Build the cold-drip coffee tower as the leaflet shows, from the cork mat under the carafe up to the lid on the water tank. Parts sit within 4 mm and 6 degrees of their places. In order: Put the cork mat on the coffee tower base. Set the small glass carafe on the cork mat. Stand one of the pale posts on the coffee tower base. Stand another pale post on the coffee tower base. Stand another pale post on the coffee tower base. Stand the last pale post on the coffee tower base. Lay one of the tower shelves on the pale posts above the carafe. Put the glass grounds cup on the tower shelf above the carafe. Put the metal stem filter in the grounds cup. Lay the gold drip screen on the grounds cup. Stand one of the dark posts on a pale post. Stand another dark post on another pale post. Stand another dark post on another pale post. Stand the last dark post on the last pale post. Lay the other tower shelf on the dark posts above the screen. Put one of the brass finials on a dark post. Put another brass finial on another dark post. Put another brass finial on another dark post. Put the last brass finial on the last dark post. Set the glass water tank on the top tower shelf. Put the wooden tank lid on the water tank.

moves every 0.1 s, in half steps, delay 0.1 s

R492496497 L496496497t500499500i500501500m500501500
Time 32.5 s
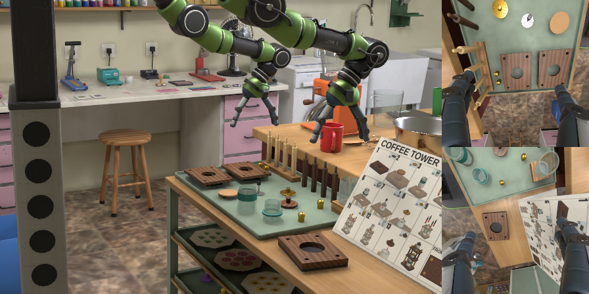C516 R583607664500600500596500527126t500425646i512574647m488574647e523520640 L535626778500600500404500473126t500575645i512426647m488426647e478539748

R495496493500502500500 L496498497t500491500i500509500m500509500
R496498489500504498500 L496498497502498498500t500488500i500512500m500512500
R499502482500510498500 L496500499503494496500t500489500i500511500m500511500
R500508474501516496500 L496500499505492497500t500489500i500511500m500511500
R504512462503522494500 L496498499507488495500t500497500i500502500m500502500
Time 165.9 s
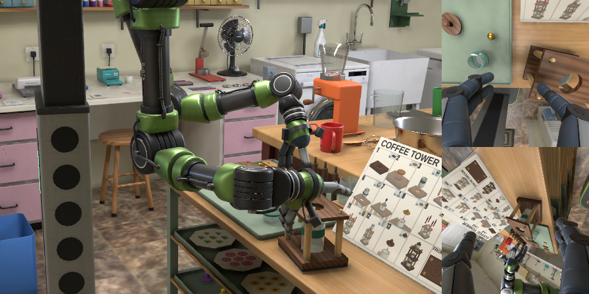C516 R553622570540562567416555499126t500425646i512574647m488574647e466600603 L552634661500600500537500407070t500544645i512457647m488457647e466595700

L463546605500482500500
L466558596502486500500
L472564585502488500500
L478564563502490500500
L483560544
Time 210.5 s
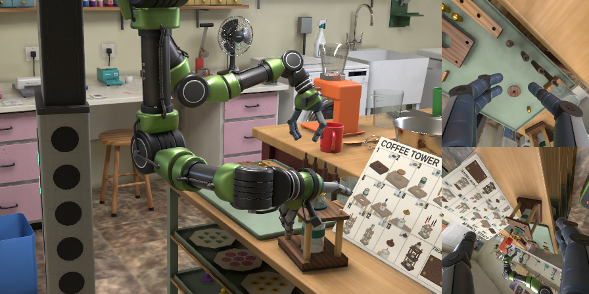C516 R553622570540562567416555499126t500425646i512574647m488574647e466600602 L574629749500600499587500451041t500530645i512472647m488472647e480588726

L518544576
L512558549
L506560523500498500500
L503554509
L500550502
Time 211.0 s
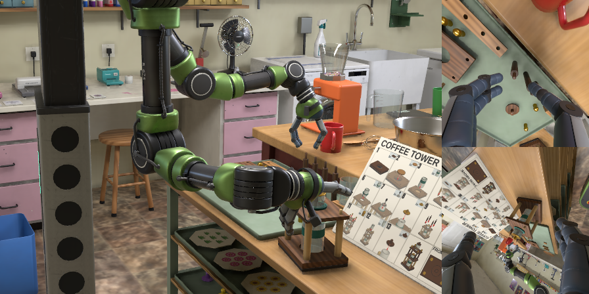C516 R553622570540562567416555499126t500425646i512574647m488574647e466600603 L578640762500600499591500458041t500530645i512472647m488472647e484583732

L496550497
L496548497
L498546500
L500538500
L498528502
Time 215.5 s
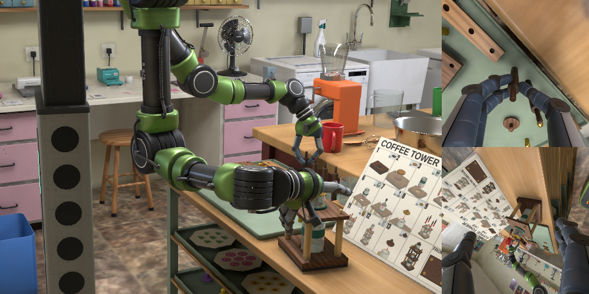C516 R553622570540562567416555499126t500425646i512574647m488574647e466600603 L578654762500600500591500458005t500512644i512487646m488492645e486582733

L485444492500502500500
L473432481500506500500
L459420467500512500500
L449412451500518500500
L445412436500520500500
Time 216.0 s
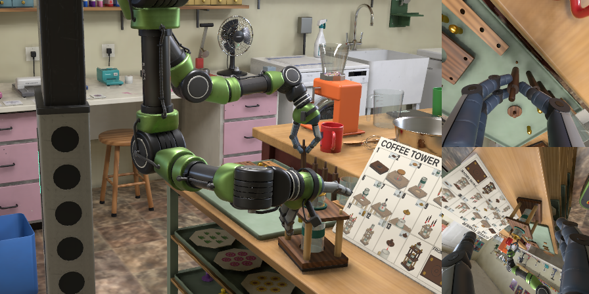C516 R553622570540562567416555499126t500425646i512574647m488574647e466600602 L574642760500600500589500455005t500512644i512487646m488492645e481586730

L447416425500520500500t500483492i500517493m500513495
L460426412500522502500
L473436402500524502500
L485446394500526502500
L490452389498524502500
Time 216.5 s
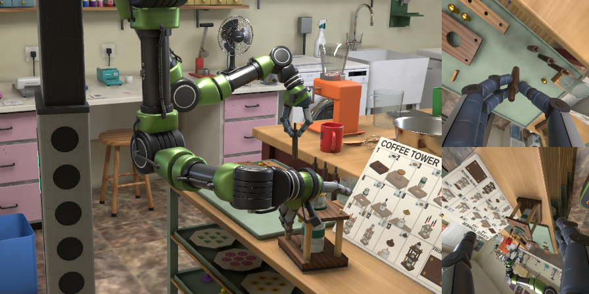C516 R553622570540562567416555499126t500425646i512574647m488574647e466600602 L565624743501600501581500442005t500512644i512487646m488492646e473591723

L490454385498524502500
L490454385498522502500
L490452385500522500500
L492452387500522500500
L494456388498522500500
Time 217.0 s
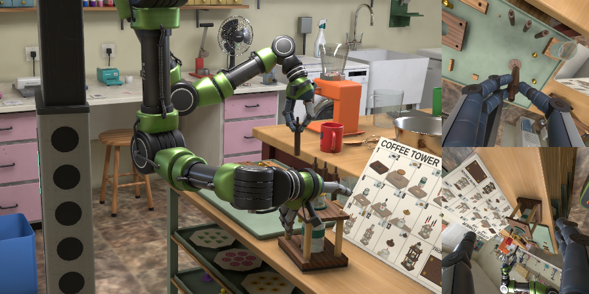C516 R553622570540562567416555499126t500425646i512574647m488574647e466600602 L563614718500600501570500428005t500512644i512487646m488492646e473592716

L496462388498522500500
L498470386498520502500
L503474383500516500500
L509478382500512500500
L511482382500510500500i500518492m500512494
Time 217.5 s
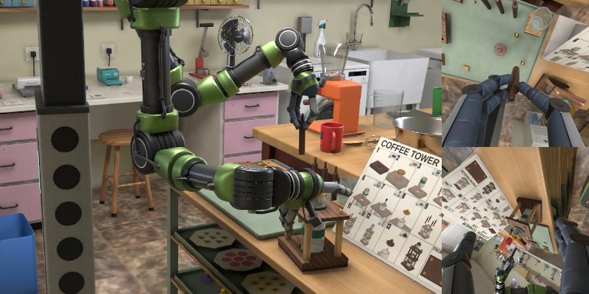C516 R553622570540562567416555499126t500425646i512574647m488574647e466600602 L563606693500600500558500418005t500512644i512487646m488492646e477591708

L515484383500508500500
L517488381500508500500
L518492379498508498500
L520498380498508498500
L521500382498508498500
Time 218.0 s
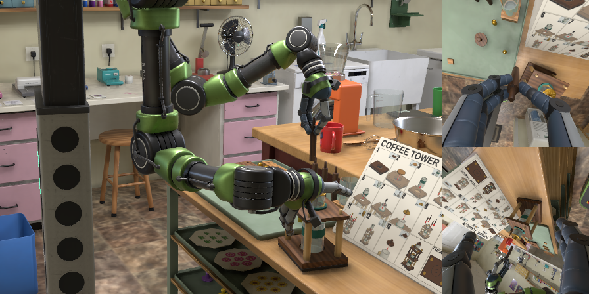C516 R553622569540562567416555499126t500425646i512574647m488574647e466600602 L567603667500600501552501415005t500512644i512487646m488493646e483587698

L523500382500508498500
L523496380500508498500
L522492378500508498500
L524492378500508498500
L523498380
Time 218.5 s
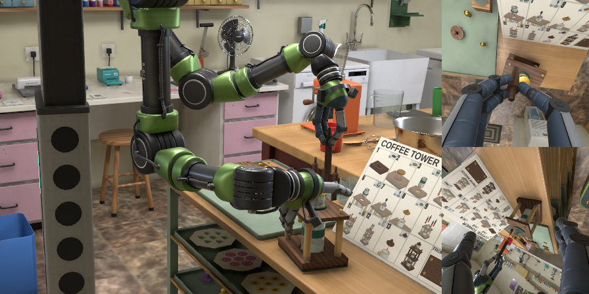C516 R553622569540562567416555499126t500425646i512574647m488574647e466600603 L572603640500600502547502412005t500512644i512487646m488493646e490580686

L519518394498506498500
L514538413
L507554444498504500500
L504556472
L501548492
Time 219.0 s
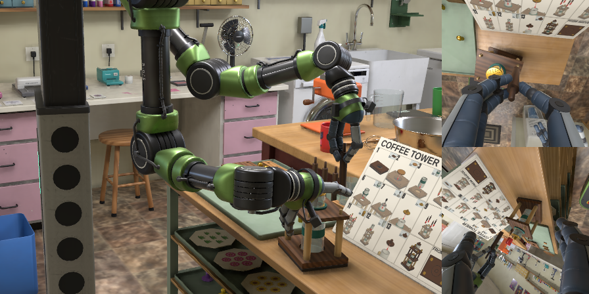C516 R553622569540562567416555499126t500425646i512574647m488574647e466600603 L577609618501600502543502410005t500512644i512487646m488493646e495571675

L500534500
L497518504
hold
Lt500484493i500519491m500511495
L498498502
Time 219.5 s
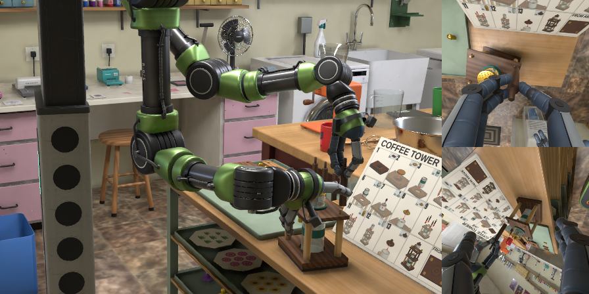C516 R553622570540562567416555499126t500425646i512574647m488574647e466600603 L577616617501600502543501410005t500512644i512487646m488493645e495571675

hold
hold
hold
L496500499502500500500
L496500499504500501500
L496502497
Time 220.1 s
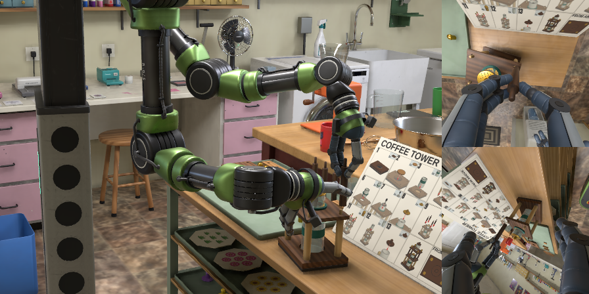C516 R553622569540562567416555499126t500425646i512574647m488574647e466600603 L577616617501600502543502410005t500512644i512487646m488493646e495571675

L496500497504500501500
L496502497504500501500
L496500499504500501500
L496502499
L496502501502500500500
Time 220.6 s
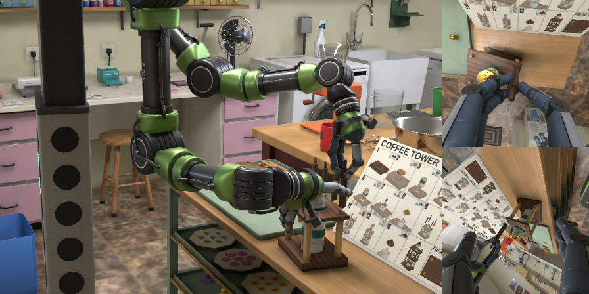C516 R553622569540562567416555499126t500425646i512574647m488574647e466600603 L577617617500600505543505410005t500512644i512487646m488493646e496570673

L496504501
hold
hold
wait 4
L495498503
hold
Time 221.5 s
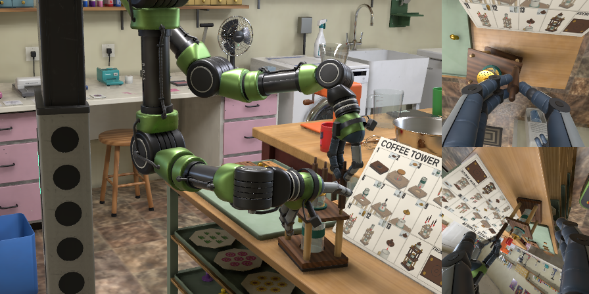C516 R553622569540562567416555499126t500425646i512574647m488574647e466600603 L577618616500600506543506410005t500512644i512487646m488493646e496569673

hold
hold
L498500500
L498502500
L498504500
L496506501
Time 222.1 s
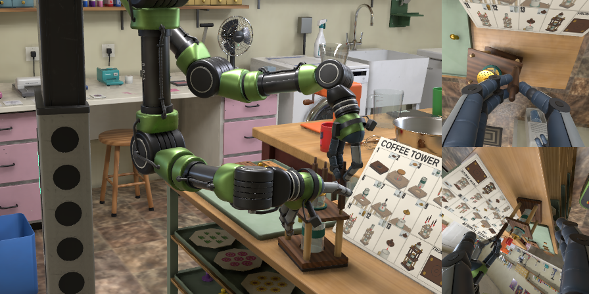C516 R553622569540562567416555499126t500425646i512574647m488574647e466600603 L577618616500600506543506410005t500512644i512487646m488493646e496570673

L496508501
L496510501i500520490m500510496
L496512501
L496512501
L496510501
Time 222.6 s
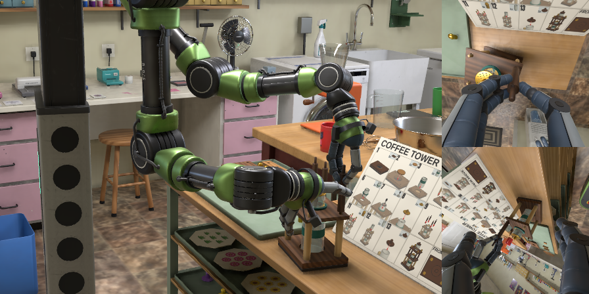C516 R553622569540562567416555499126t500425646i512574647m488574647e466600603 L577620616500600506543506410005t500512644i512487646m488493646e495570673

L498510502
hold
hold
hold
L498500502t500492497i500510496m500505498
L496498501t500500501i500501500m500501500
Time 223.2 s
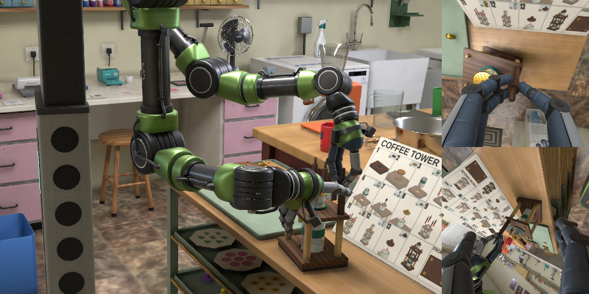C516 R553622569540562567416555499126t500425646i512574647m488574647e466600603 L577622616500600506543505410005t500512644i512487646m488493646e495570673

Lt500501500i500499500m500498500
Lt500502500i500498500m500497500
Lt500503499i500497500m500496500
Lt500508500i500493500m500487500
Lt500516500i500484499m500479500
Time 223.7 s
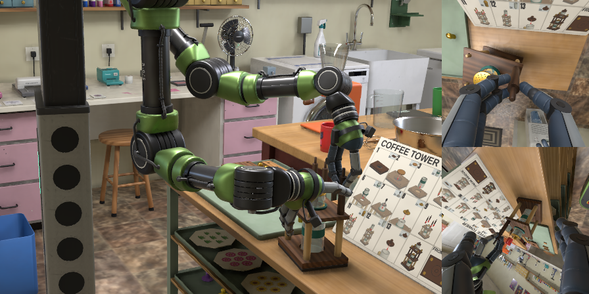C516 R553622569540562567416555499126t500425646i512574647m488574647e466600603 L576622616500600506543506410011t500515645i512484646m488490646e495570673

Lt500512501i500489500m500484500
hold
L498496502
L498490502
L498480502
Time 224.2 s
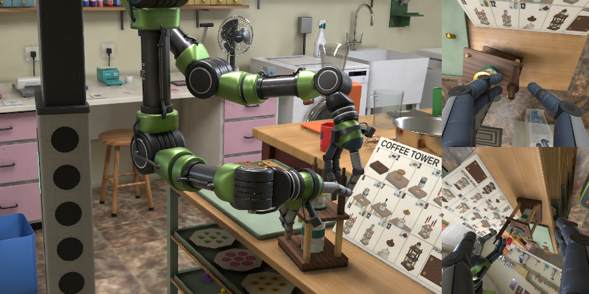C516 R553622569540562567416555499126t500425646i512574647m488574647e466600603 L576622616500600506543506410040t500529645i512471646m488471646e495570673

L500464502
L500450502
L500432502
L495422507
L489428531
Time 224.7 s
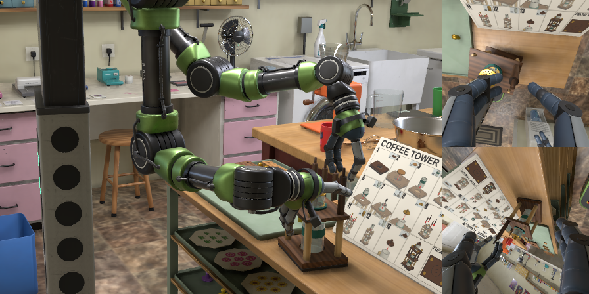C516 R553622569540562567416555499126t500425646i512574647m488574647e466600603 L577614616500600506543505410041t500529645i512471646m488471646e496569673

L482446560
L477470592
L474484611
L473494619
L472498621
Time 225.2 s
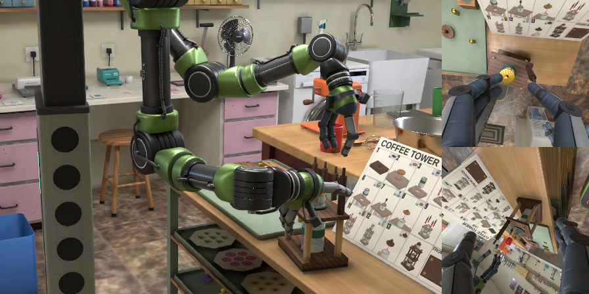C516 R553622569540562567416555499126t500425646i512574647m488574647e466600603 L574603630500600506543505410041t500529645i512471646m488471646e493575680

L471500619
L472500621
L476506624500494502500
L481512629500488500500
L492524624498482500500
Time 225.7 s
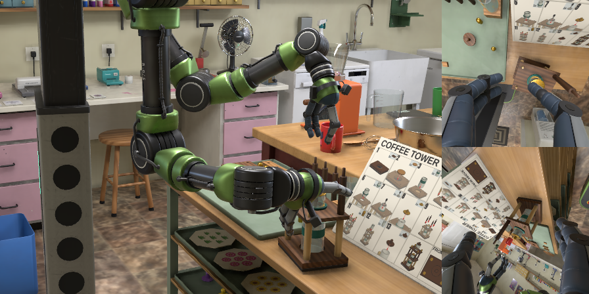C516 R553622569540562567416555499126t500425646i512574647m488574647e466600603 L568603656500600505543505410041t500529645i512471646m488471646e486584693

L503532620496478499500
L507540619496476499500
L507542619496476499500
L509544619496476499500
L513542620496476499500
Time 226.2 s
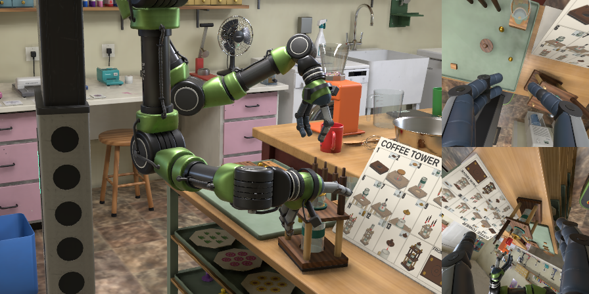C516 R553622569540562567416555499126t500425646i512574647m488574647e466600602 L568611682500600502557502418041t500529645i512471646m488471646e480589704

L519540621498474500500
L521538619498474498500
L523536619500474498500
L521534619500472498500
L521532619500472500500
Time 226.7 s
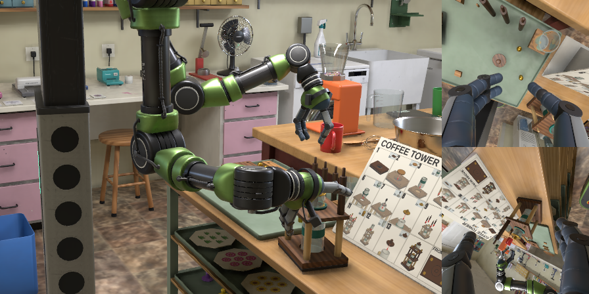C516 R553622570540562567416555499126t500425646i512574647m488574647e466600602 L573620708500600500572500430041t500529645i512471646m488471646e478590713

L520532617500472500500
L524534617500472500500
L525534618502472498500
L528534616502472498500
L527534606502472498500
